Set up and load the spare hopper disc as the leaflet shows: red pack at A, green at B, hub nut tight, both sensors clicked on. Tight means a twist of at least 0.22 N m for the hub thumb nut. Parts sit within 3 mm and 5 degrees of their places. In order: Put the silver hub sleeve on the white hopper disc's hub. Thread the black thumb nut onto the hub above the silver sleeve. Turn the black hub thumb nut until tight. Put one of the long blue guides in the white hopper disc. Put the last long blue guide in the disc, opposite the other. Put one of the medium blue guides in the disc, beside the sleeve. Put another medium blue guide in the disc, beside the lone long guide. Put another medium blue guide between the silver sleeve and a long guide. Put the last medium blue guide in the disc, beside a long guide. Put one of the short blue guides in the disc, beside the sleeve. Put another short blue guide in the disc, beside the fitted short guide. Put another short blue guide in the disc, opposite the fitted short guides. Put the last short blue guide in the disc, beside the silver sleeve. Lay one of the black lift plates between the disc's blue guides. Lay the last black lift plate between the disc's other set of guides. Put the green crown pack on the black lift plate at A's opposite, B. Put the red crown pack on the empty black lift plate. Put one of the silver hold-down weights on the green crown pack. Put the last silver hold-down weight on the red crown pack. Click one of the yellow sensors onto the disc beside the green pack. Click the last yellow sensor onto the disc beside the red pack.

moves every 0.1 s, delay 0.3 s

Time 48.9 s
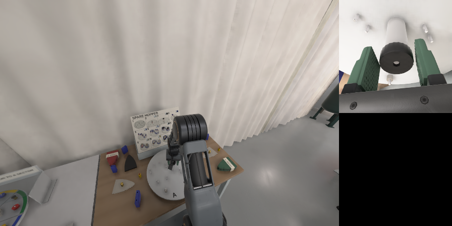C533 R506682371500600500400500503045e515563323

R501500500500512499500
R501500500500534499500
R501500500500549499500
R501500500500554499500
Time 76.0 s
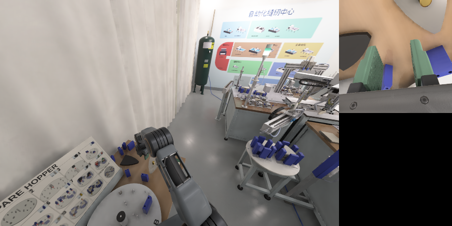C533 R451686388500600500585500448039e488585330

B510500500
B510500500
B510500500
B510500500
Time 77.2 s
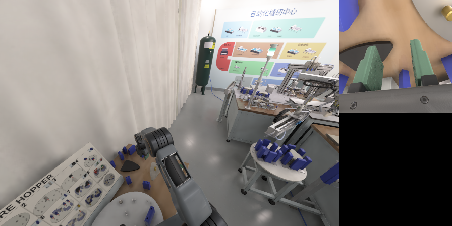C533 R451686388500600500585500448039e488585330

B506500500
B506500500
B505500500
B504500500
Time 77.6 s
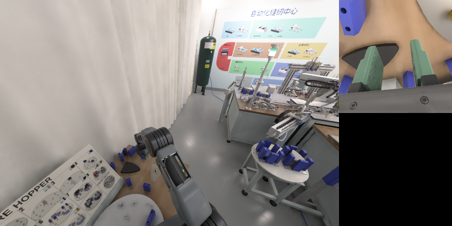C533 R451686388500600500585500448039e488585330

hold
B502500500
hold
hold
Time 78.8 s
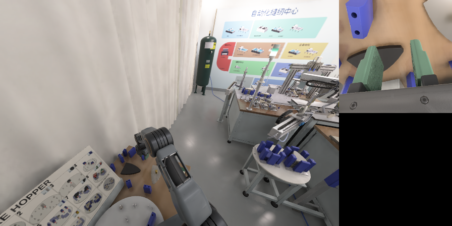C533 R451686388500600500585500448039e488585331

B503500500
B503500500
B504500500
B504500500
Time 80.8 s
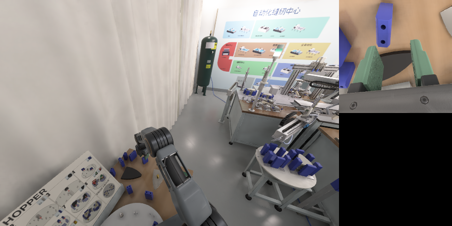C533 R451686388500600500585500448039e488585330

B505500500
B504500500
B504500500
B505500500
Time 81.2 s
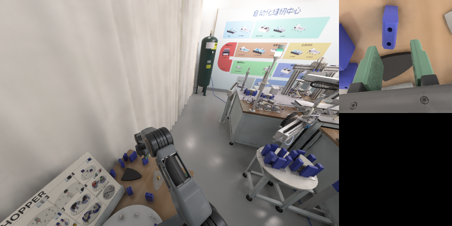C533 R451686388500600500585500448039e488585331

B504500500
B504500500
B504500500
B503500500
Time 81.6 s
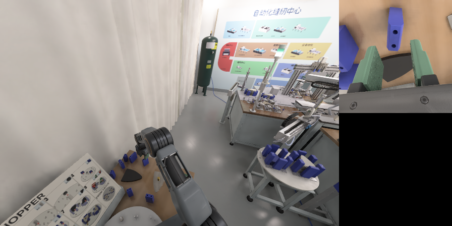C533 R451686388500600500585500448039e488585330

B503500500
hold
B502500500
B502500500
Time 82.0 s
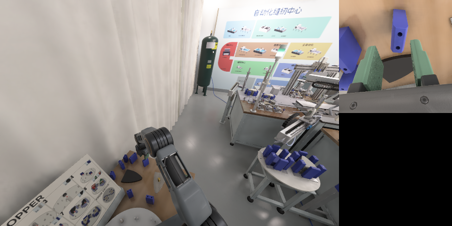C533 R451686388500600500585500448039e488585330

B502500500
hold
B501500500
hold
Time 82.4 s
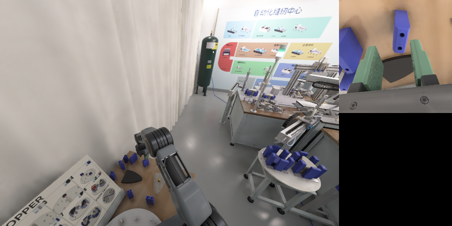C533 R451686388500600500585500448039e488585331

hold
B505500500
B513500500
B515500500
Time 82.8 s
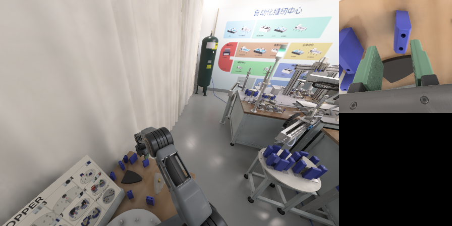C533 R451686388500600500585500448039e488585331

hold
hold
R501498498
hold
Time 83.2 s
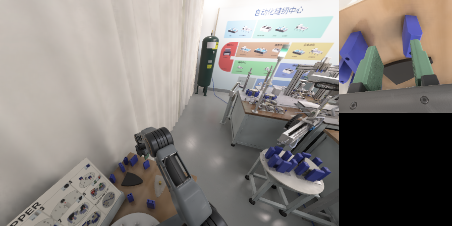C533 R452687387500600500585500448039e489585329

hold
hold
R495494500
R488489502
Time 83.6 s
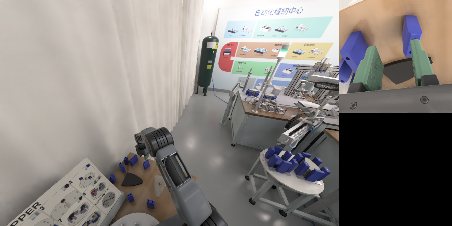C533 R452686388500600500585500448039e488585330

R476492503
R466499504500499500500
R463505505
R466508504500499500500
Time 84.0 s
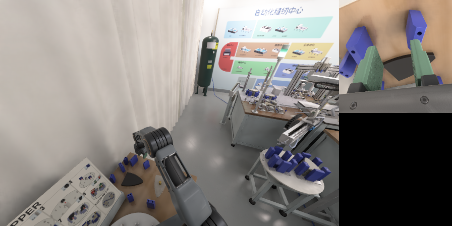C533 R448683388500600500585500448039e487585330

R473511502
R480512501
R487512501
R494510501
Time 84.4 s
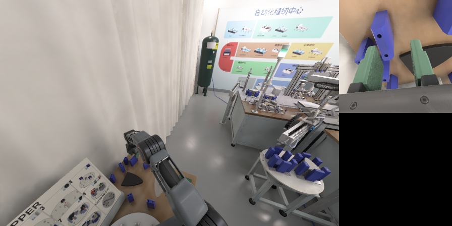C533 R432686390500600500586500449039e480596331

R498506501
hold
hold
hold
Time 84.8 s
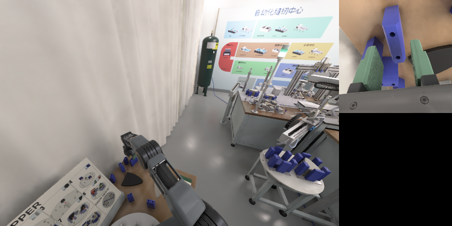C533 R428690390500600500586500449039e477605331

R501508500500499500500
R501516500
R501520501
R501519501
R501516500
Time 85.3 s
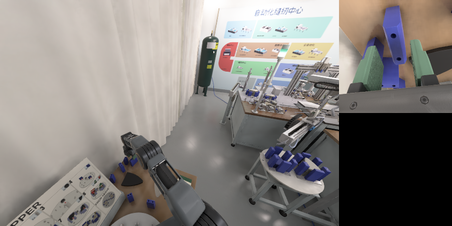C533 R427692391500600500587500450039e476606331

R501511500
hold
R500501500
R500500500500500500473
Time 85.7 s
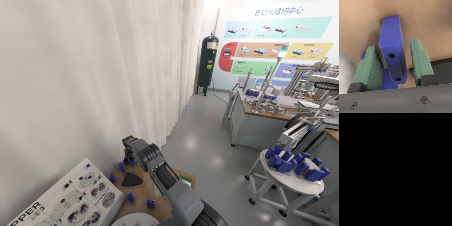C533 R428700391500600500587500450039e476612332

hold
R500500500
hold
hold
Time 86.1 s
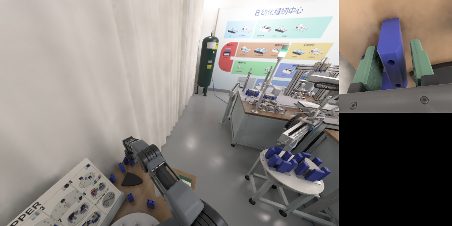C533 R428702391500600500587500450039e476613332

hold
R500498500
R500489499
R502477497
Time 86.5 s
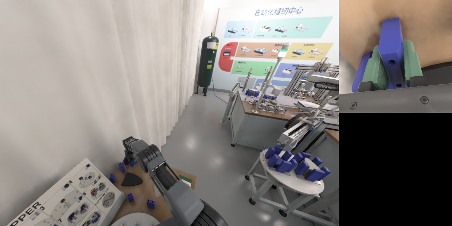C533 R428701391500600500587500450022e476613332

R512468490500501500500
R522463482500502500500
R530465476500503500500
R535472471500504500500
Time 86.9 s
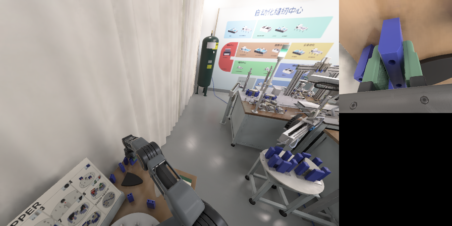C533 R429695389500600500587500450022e476608332

R538478468499504499500
R539480467499503499500
R540482467500503500500
R541483467500503500500
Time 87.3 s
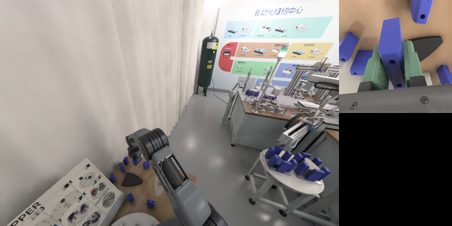C533 R443681378499600501584501446022e483583326

R541483467499503499500
R540483467499503499500
R537485468499503500500
R534488469499503500500
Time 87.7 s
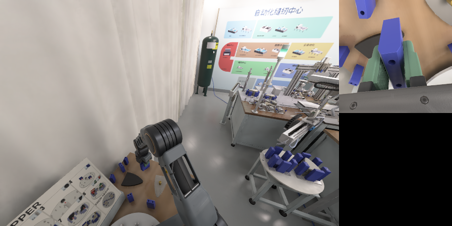C533 R460673363499600501581501442022e494565316

R530493474500503499500
R525498480500502499500
R517504488
R509507493
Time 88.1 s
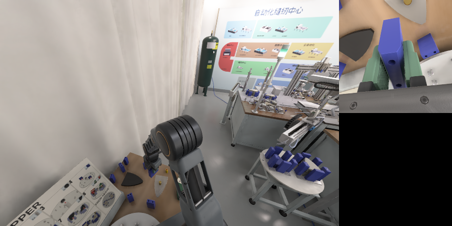C533 R476667349499600500579501438022e504553305

R504505497
hold
hold
hold
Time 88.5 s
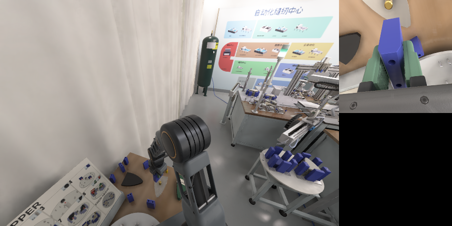C533 R483669344500600500578500437022e508550301

hold
B493500500
B482500500
B469500500
B458500501
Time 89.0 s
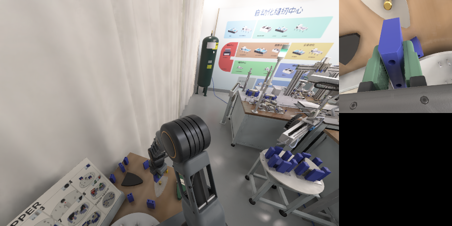C533 R483669344500600500578500437022e508550301

B449500501
B443500501
B439500501
B438500501
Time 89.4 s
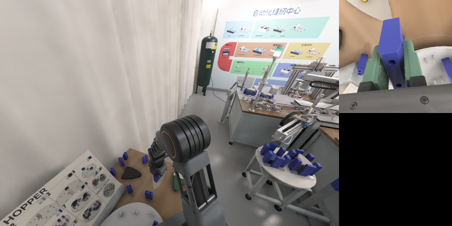C533 R483669344500600500578500437022e507550304

B441500501
B447500500
B453500500
B463500500
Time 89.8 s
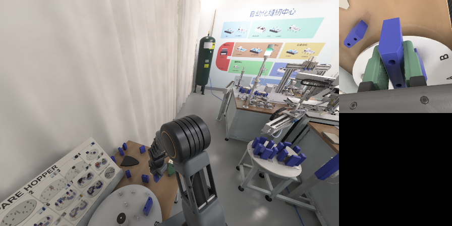C533 R483669344500600500578500437022e507550305

B475500501
B488500500
B497500504
B501500512
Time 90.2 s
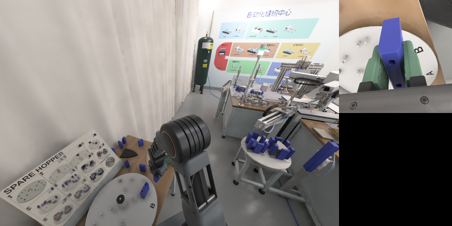C533 R483669345500600500578501437022e507550303

B501500524
B500500536
R499500499 B500500546
B500500554
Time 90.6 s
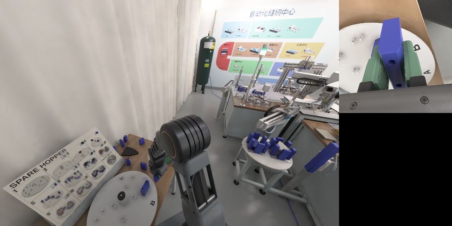C533 R483669344500600500578500437022e508550302

B500500562
B500500567
R500499500 B500500573
B500500576
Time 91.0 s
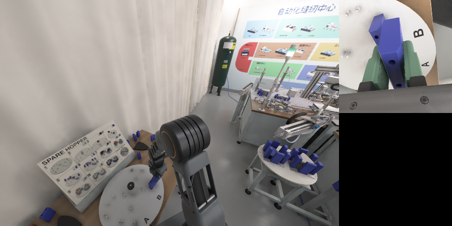C533 R483670344500600500578500437022e509551302

B500500577
B500500576
B500500574
B500500572
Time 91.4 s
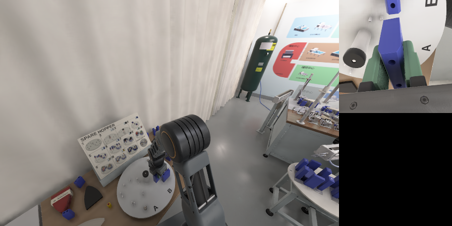C533 R483669344500600500578500437022e509550302

B500500566
B500500559
B500500550
B500500541
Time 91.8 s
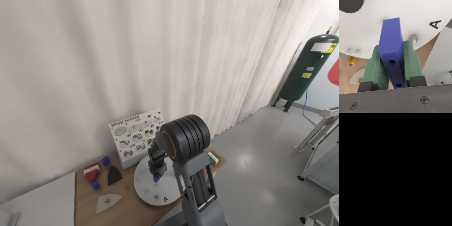C533 R483669344500600500578500437022e509550302

B500500530
B500500520
B501500509
R501500501 B507500502
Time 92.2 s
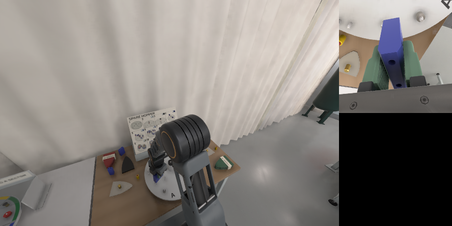C533 R483669344500600500578500437022e508550302

R501500501 B520500499
B534500499
B546500499
B552500499
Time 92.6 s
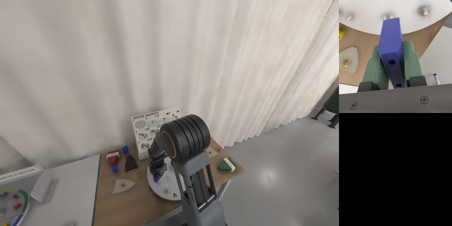C533 R483669345500600500578501437022e508551301

B554500499
B549500500
B539500500
B525500500
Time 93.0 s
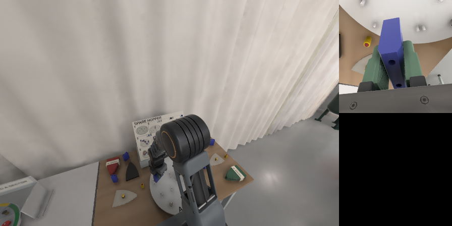C533 R483669344500600500578500437022e509550299

B510500500
hold
hold
hold
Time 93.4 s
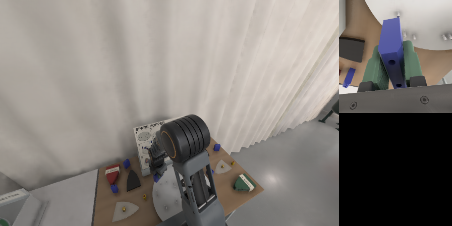C533 R483670344500600500578500437022e508551300

hold
hold
R506502501500506500500
R511506503500512500500
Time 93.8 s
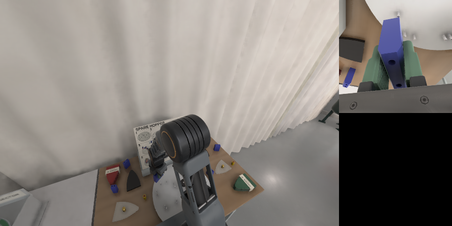C533 R483670344500600500578500437022e508550301

R512509503500514500500
R510511503500515500500
R507514502500517500500
R505515501500517500500
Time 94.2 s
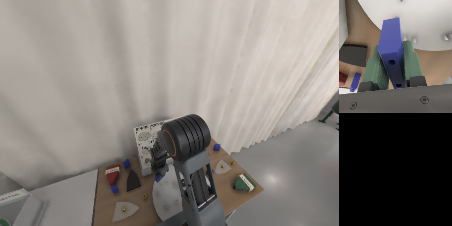C533 R486671345500600500570500429022e508551303

R504516501500516500500
R502515500500515500500
R501514500500510500500
R501512500
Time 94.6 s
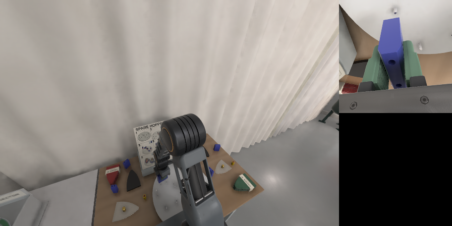C533 R489678346500600500550500413022e508553308

R501507500500501500500
hold
hold
hold
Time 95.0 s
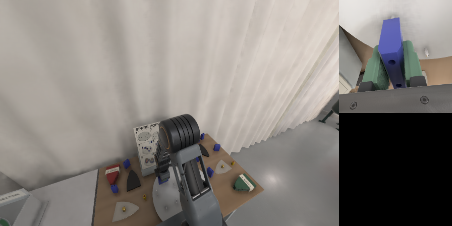C533 R489684346500600500539500408022e506557313

R500500500
R501501501501500499500
R501503501
R500504500
R500505501
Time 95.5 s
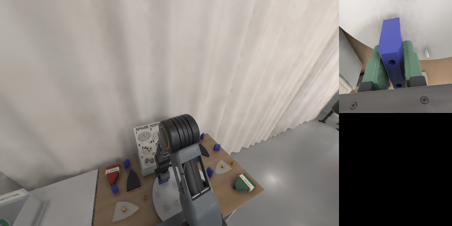C533 R489684346500600500538500408022e505557313

R500505501
R500505500
R500505500
R500505500
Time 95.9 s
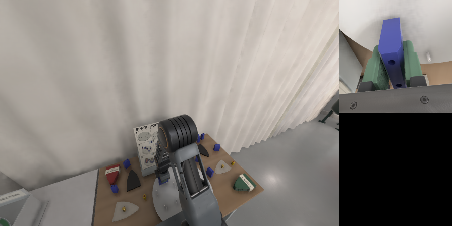C533 R490686346501600501538501408022e505559315

R500504500
R500504500
R500505500
R501505500
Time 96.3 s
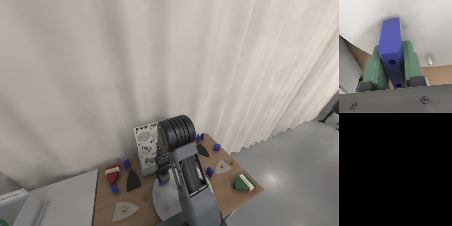C533 R490689346501600501538501408022e504560316

R501505500
R500505500
R500505501
hold
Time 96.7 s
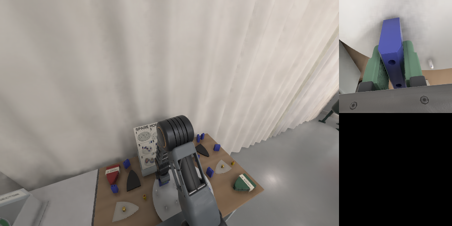C533 R490691346500600501538501408022e503562318

R500500500
hold
hold
hold
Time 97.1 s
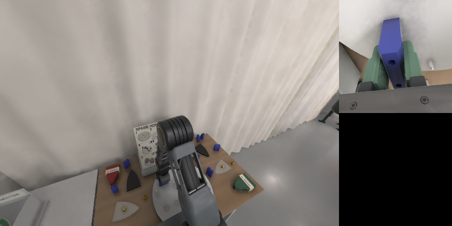C533 R490691347500600500538500408022e503562319

hold
hold
R500500501500500500515
R500500501500500500512
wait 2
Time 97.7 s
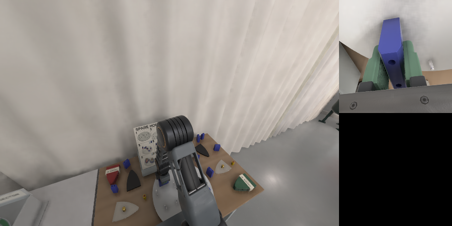C533 R490691346500600501538501408022e503562319

hold
hold
R500495500
R500486500
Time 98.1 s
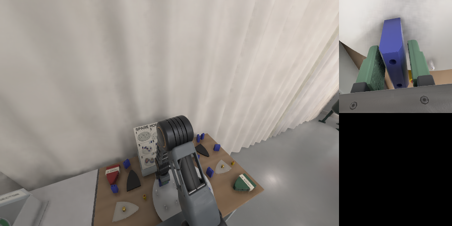C533 R490691347500600501538500408037e503562319

R499474500
R494464500500499500500
R483467500500497500505
R466482500499494500500
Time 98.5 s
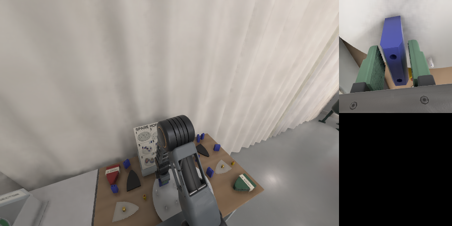C533 R490689347500600501538501408034e504560316

R453497503499491500500
R449505506500490500500
R450507509500489500500
R452509513500489500500
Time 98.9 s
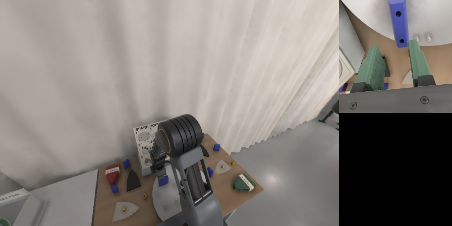C533 R481676347500600501543500410037e504554308

R453509517500490501500
R453508520500490501500
R454507523500489501500
R457507526500490501500
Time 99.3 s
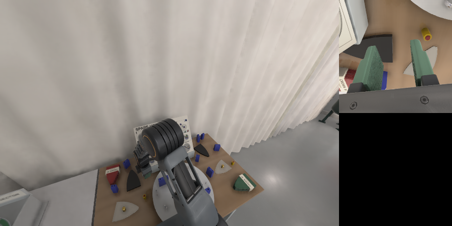C533 R459679351501600501557500418039e492561311

R459507530500490500500
R460508532500490500500
R463509534500490501500
R468510535500491501500
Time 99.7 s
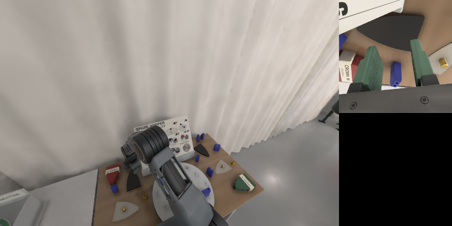C533 R439682361500600500569500428039e482573316

R474510532500492501500
R480510527501493501500
R487511520501495500500
R494511512
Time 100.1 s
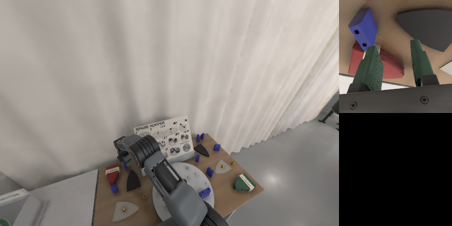C533 R423685375500600500579500439039e474592324

R498509506
hold
hold
hold
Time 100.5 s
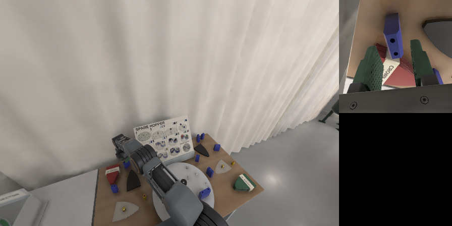C533 R417690384501600500583499445039e471609327

R500508501
R500516501500500501500
R500520500
R500520500
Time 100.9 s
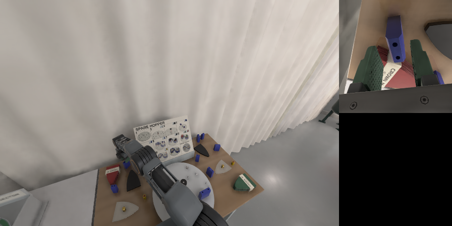C533 R416691384500600500583500445039e471610328

R500516500
R500511500
R500505500
hold
